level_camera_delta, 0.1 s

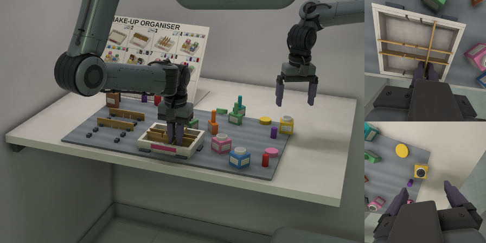R 375 642 1648, 0 100 0, 99 0 14, 94. L 1 724 1511, 2 100 7, 94 0 -33, 14. Base. Camera 767, 1 40 92, 100 -3 0

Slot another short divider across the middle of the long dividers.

R500500500 L500497500 B500500500
